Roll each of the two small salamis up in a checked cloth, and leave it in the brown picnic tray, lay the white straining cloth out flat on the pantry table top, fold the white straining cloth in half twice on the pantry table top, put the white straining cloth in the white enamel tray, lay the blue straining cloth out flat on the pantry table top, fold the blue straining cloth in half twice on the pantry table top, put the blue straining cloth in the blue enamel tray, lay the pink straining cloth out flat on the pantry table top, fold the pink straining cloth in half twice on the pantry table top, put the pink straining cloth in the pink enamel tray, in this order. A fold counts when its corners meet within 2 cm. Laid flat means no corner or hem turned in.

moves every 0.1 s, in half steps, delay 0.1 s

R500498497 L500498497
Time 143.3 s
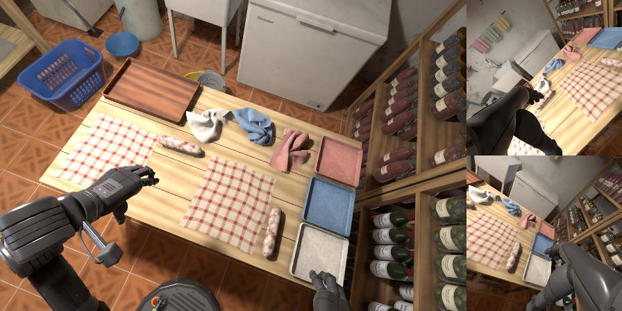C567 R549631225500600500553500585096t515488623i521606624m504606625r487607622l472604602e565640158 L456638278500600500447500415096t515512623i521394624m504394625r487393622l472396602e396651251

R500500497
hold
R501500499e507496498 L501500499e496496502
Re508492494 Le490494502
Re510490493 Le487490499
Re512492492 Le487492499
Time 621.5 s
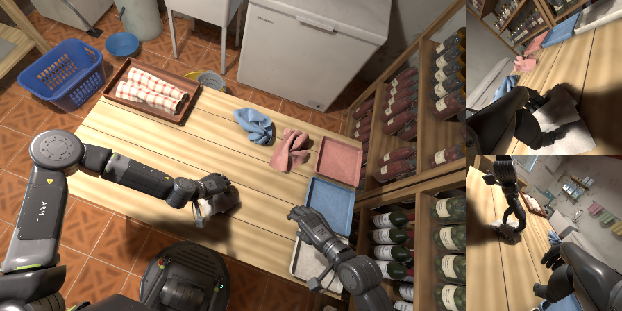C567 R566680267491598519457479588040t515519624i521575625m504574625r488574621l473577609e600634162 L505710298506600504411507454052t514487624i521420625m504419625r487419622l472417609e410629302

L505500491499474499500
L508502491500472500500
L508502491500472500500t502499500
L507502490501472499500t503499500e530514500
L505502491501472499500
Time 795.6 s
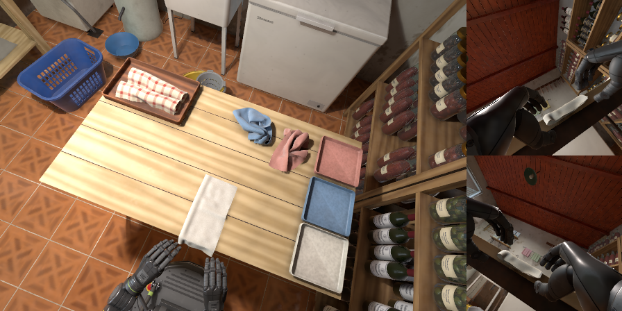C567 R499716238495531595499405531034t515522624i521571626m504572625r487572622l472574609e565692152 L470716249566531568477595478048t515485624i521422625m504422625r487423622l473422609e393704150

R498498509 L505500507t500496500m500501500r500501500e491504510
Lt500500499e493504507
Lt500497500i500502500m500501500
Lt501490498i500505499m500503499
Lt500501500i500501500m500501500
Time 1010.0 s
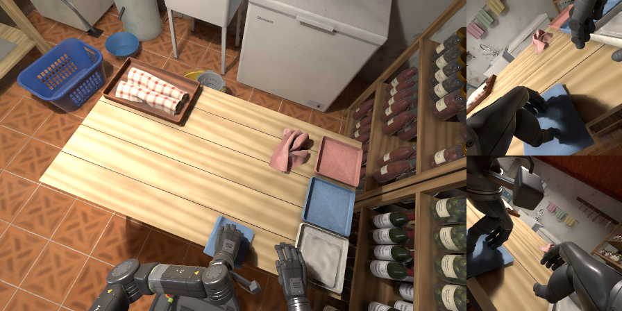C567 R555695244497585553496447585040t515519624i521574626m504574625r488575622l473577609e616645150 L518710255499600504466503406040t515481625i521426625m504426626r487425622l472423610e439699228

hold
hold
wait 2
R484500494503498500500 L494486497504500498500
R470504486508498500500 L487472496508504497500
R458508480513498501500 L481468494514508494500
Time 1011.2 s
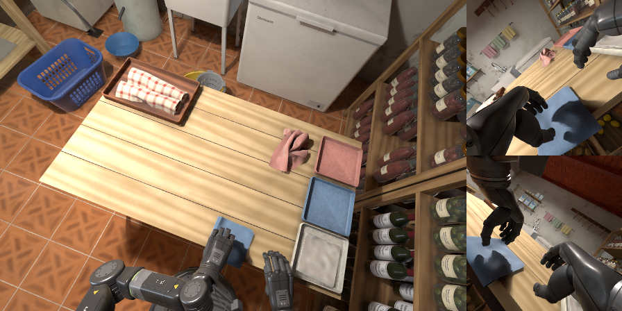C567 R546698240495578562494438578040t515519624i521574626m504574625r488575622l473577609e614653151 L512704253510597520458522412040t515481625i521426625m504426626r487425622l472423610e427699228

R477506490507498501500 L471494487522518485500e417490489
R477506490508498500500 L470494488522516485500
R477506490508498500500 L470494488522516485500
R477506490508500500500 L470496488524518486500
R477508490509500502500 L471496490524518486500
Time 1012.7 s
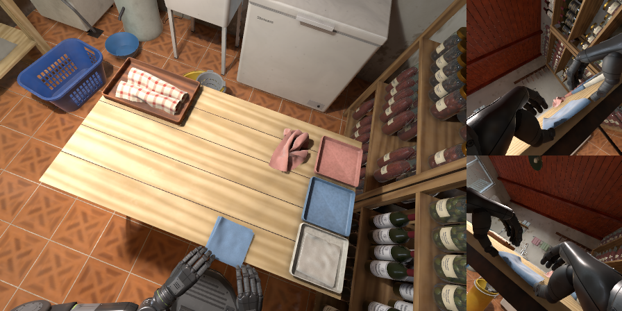C567 R524708231490548587495412547040t515519624i521574626m504574625r488575622l473577609e602678156 L497708241561552560462585465040t515481625i521425625m504426626r487425622l472423610e381693203

R470538503524500503500e457544523 L502536489520508478500
R478536507521500503500 L508532494518506481500
R485528508516500501500 L508526500511504485500
R493516505507500501500 L507514501
L503504500501500499500
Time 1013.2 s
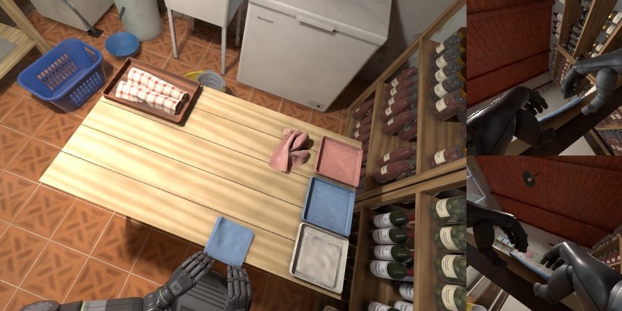C567 R518716232489531594496405531040t515519624i521574626m504574625r488575622l473577609e593688160 L499715239571533562475594479040t515481625i521425625m504426626r487425622l472423610e384696203

R501498501
hold
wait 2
L500500503
R503500503 L502500504
hold
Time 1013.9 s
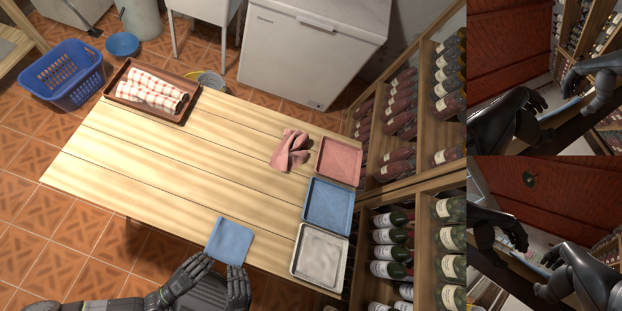C567 R518716232489531594497405531040t515519624i521574625m504574625r488575622l473577609e592689160 L499715238571533562475595479040t515481625i521425625m504426626r487425622l472423610e385696203

L503500503
R501500501
hold
hold
R503498508 L505498507
R506496517 L508496515
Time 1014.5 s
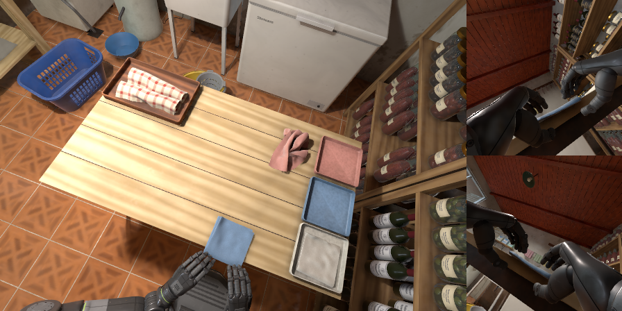C567 R518716232488531594497405531040t515519624i521574625m504574625r488575622l473577609e592689160 L499715239571533562475595479040t515481625i521425625m504426626r487425622l472423610e385696203

R510494528 L512496522
R511492532 L514496526
R510486531 L514490526
R509482525 L511484524
R506482517 L508482515
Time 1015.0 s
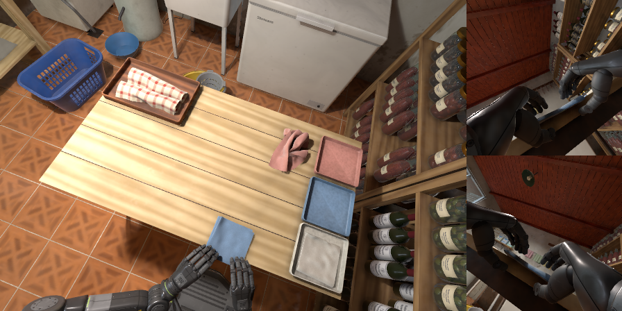C567 R520714239488531594497405531040t515519624i521574625m504574625r488575622l473577609e593687162 L502714245571533562475595479040t515481625i521425625m504426626r487425622l472423610e387697205

R505486510 L505486510
L502490504
hold
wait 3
Rt500504500i500497500m500497500r500496500l500498500 Lt500496500i500503500m500503500r500504500l500501500
R500498500t500506500i500495500m500495500r500494500l500496500 Lt500494500i500505500m500506500r500506500l500503500
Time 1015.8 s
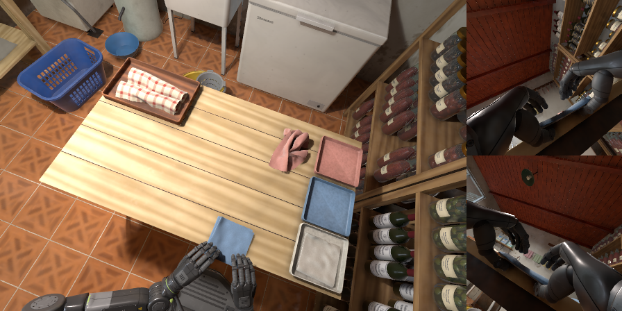C567 R521712240489531594497405531040t515519624i521574625m504574625r488575622l473577609e594686163 L503711246571533562475595479040t515481625i521425625m504426626r487425622l472423610e387697207

Ri500495500m500495500l500495500
Rt500504500i500495500m500495500r500494500l500495500 Lt500495500i500505500m500506500r500506500l500503500
Rt500504500i500495500m500495500r500494500l500495500 Lt500495500i500505500m500506500r500506500l500504500
Rt500504500i500494500m500495500r500494500l500495500 Lt500495500i500505500m500506500r500506500
Rt500504500i500494500m500495500r500494499l500495500 Lt500495500i500505500m500506500r500506500l500504500
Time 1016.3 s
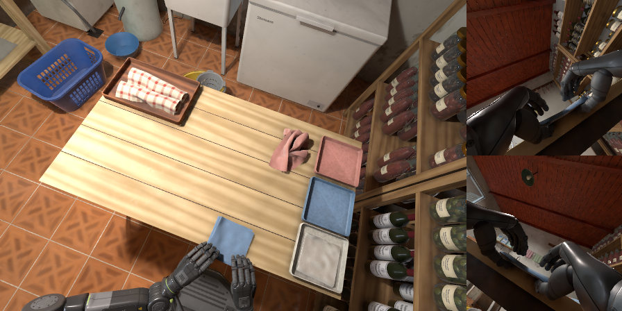C567 R521711240488531594497405531027t515525624i521567626m504567625r488567622l473570609e594686163 L503711246571533562475595479025t515474625i521432625m504434626r487434622l472427610e387697207

Rt500505500i500494500m500495500r500494499l500495500 Lt500495500i500505500m500506500r500506500l500505500
Rt499505500i500494500m500495500r500494500l500495500 Lt500495500i500505500m500506500r500506500l500505500
Rt499506500i500494500m500494500l500495500 Lt500495500i500505500m500506500r500506499l500506500
Rt499507500i500494500m500494500r500495500l500495500 Lt500495500i500505500m500506500r500506499l500506500
Rt499508499i500494500m500494500r500494500l500495500 Lt500494500i500505500m500506500r500506500l500506500
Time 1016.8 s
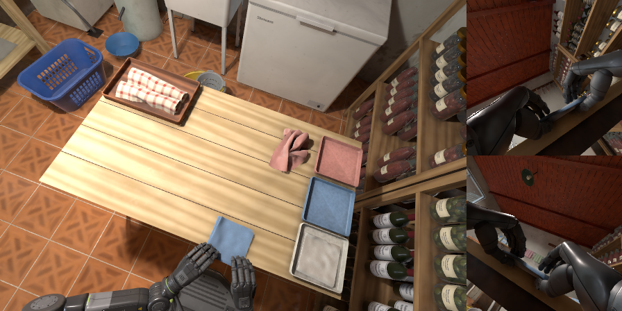C567 R521711240488531594497405531015t516529625i521558626m504559626r488558622l473562609e594686163 L503711246571533562475595479009t515466625i521440626m504444626r487443622l472434610e387697207

Rt499509499i500494500m500494500l500495500 Lt500494500i500506500m500506500r500505500l500506500
Rt499510499i500493499m500494500r500495500l500495500 Lt500493499i500506500m500506499r500505500l500506500
Ri500494499m500494500r500494500l500495500 Lt500491499i500507499r500505500l500506499
R502498504t499510499m500495500l500495500 L500502503t500495498i500508498m500505498l500506499
Rt499512498m500496499l500495500 Lt500491497i499506498l500507500
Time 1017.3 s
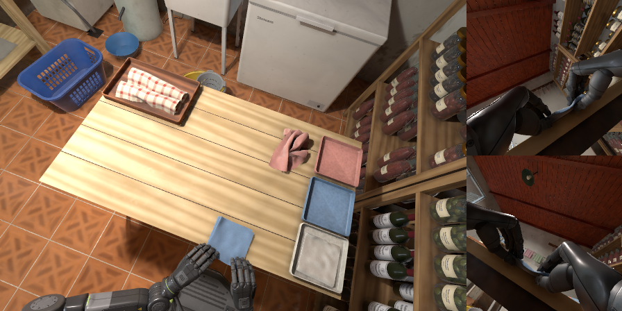C567 R521711240488531594497405531002t516533626i521550626m504551626r487550622l473555609e594686163 L503711246571533562475595479001t515464626i522445627m504449627r487451622l472444610e387697207

R502498504t500513497i499496499m500497498l500496500 Lt501485495i499509497m501507497
Rt501522493i499491497m501494497 Lt501482495
R503498503t502529488i498485494m501491495
Rt502531487i498485493
R501498501 Li498509497
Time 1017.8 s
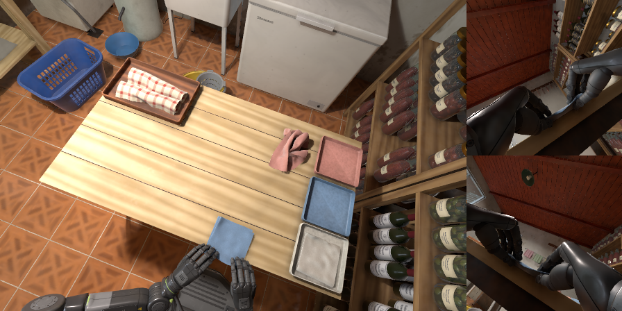C567 R521711239488531594497405531000t516535626i520550626m504550627r487547622l473549609e594686163 L502711246571533562475595479001t515464626i522446627m504449627r487453622l472451610e387697207

Ri499485494
Ri495487494m501490495
hold
R501498501i499484493
Rt501527490i495488495m501491496 Lt501481494i500510496m500507496
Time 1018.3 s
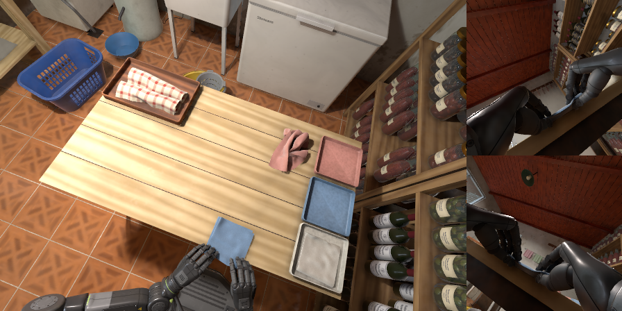C567 R521711240489531594497405531000t516536626i526549625m504551627r487547622l473549609e594686163 L502711246571533562475594479001t515464626i521446627m504449627r487453622l472451610e387697207

Rt500520494i496491497m501492497 Lt501483494
Rt501521493i500489496 Lt501480493i499511496m501508496
Rt501523492i498489496m501492496 Lt501483495i499509497m501507497
Rt501519494i498492497m500493496
R501500501 Lt501480493i499511496m501508496
Lt501478492i498512495
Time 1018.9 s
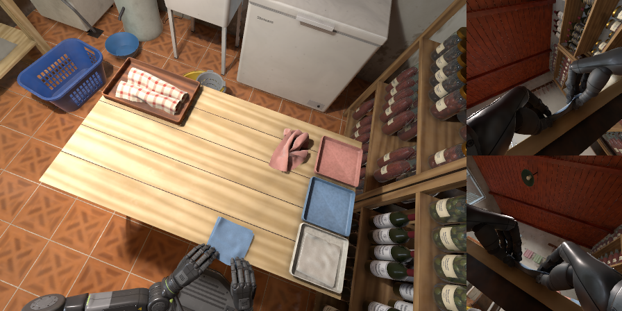C567 R521711239489531594497405531000t515535626i521550626m504550627r487547622l473549609e594686162 L502711246571533562475594479001t515463626i522446627m503449627r487453622l472451610e387697207

R501498501 L500498503t501476491i498513495m501509495
R503488503496500502500i499491497 L500488503496500502500
R504476504492500503500e514484502 L503474506492500503500t502475490i499514494
R506462508487500505500t501520494i499490496e521476503 L506462511487500505500t502473489i498515494m501510495
R508454512485500505500t501522493i499489496m501493497e523472502 L508454518485500505500t502471488i498516494
R511448521483500506500t502525491i499488495m502492496e523468502 L508450524483500506500
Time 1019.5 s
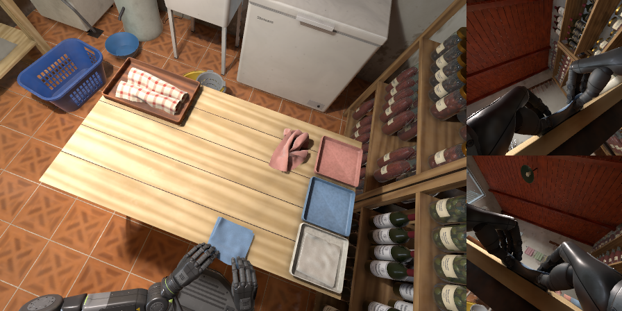C567 R521707240488535593498407535000t515535626i521550626m503550627r487547622l473549609e596683163 L503707247570537561473593474000t515463626i521446626m504449627r487453622l472451610e386696206

R509450525482500508500t502527490i498487495m502491496e521468506 L508452527483500506500i500517493
R511454529483500506500t502529489i497486494e519468509 L511454529485500508500
R513456531485500505500t502531487i496485493m500490494e516470512 L514456532486500506500
R513458533487500505500t502527489i497486494m500490495e516468515 L514458535487500505500t501478492i496511495m500509495
R513460533487500505500t501520493i497490496m500492496 L513460533485498505500t500484495i496508497m500508496
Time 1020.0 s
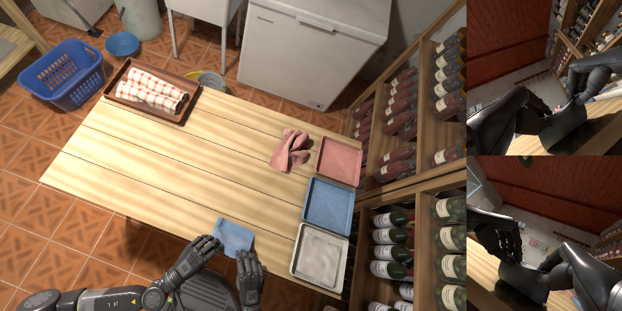C567 R524695246486548587503413549000t516536626i523550626m504551627r487547622l473549609e601675165 L506696253568549554468587462000t516463626i525447626m504448628r487453622l472451610e387694211

R514458535486500506500t500518495i497491497m502493497 L513458533486498506500
R515460533486500506500t501519494i501489496 L513460533486500506500t501483494i498511496
R513458531487500505500t501521493i500488496m501493497 L513460533487500505500t501484495i498510497
R513456531487500505500t500519493i499490496 L513458533487500505500
R511456529489500503500t501522493i499489496e512458519 L511456529489500503500t501481494i499511496
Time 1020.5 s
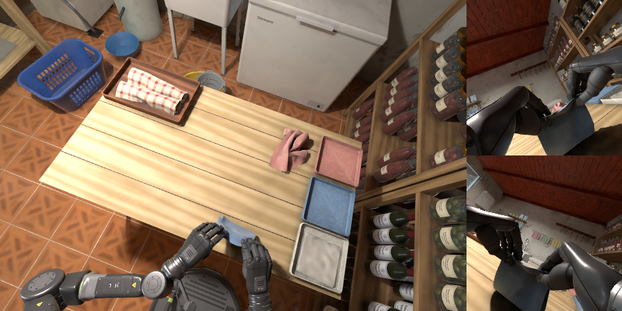C567 R527687254483556581507419558000t516536626i521551626m504550627r487547622l473549609e605667169 L509687261565558549464580452000t515463626i521446627m504449627r487453622l472451610e390689224

R511454529490500505500t501524492i498487495m501492496e511456521 L512454528489500503500t501482494
R512452528490500505500t501521492i499488495 L511454526489500503500t501483495i500509497
R512454525490500505500t500518494i499490496m501494496 L511456526490500505500
R509464519492500503500m501494497 L506464520492500503500
R505476513493500502500 L505476513494500503500
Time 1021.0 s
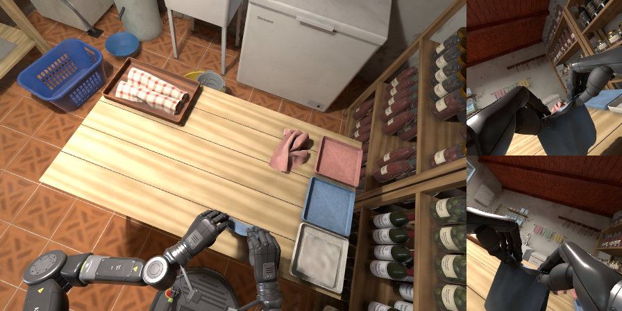C567 R530675262481564575511426566000t516535626i522549625m503550627r487547622l473549609e607657173 L512676269563565542462573444000t515463626i522446627m504449627r487453622l472451610e395681236

R502488504 L500488506
R500492500500500500500
hold
hold
hold
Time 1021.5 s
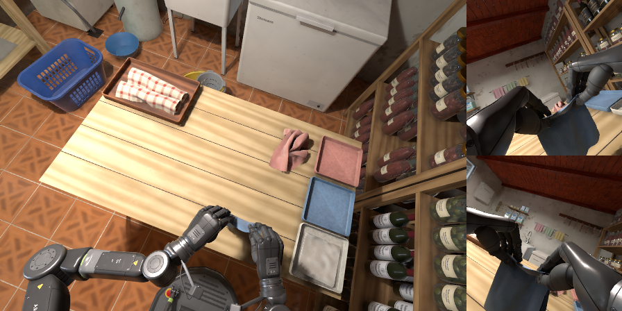C567 R531672264480566573511428568000t516535626i522550625m503550627r487547622l473549609e607654174 L513673271562567540460571442000t515463626i522446627m504449627r487453622l472451610e396678239

hold
hold
R500498497 L499496499
R498498496
hold
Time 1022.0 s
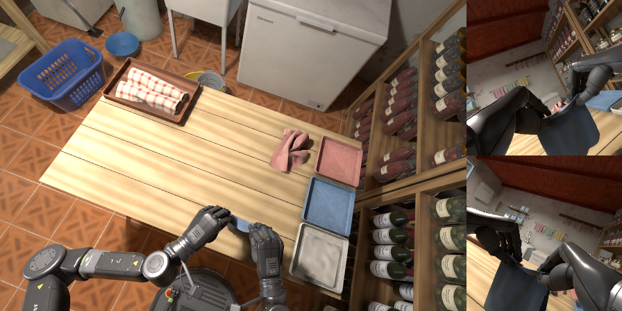C567 R531672264480566573511428568000t516535626i522550625m503550627r487547622l473549609e607654174 L513673271562567540461571442000t515463626i522446627m504449627r487453622l472451610e396678239

hold
hold
hold
hold
hold
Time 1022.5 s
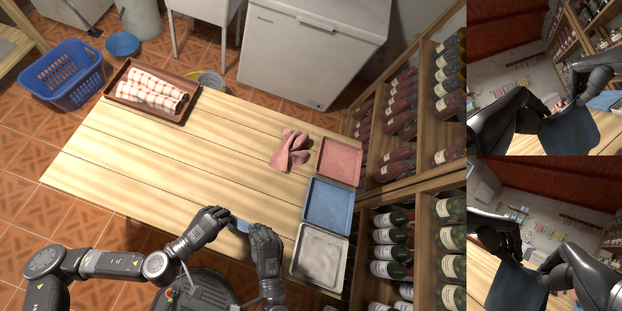C567 R530672264480566573511428568000t516535626i522550625m503550627r487547622l473549609e607654174 L513673271562567540461571442000t515463626i522446627m504449627r487453622l472451610e396678239

hold
hold
hold
hold
Re498508496
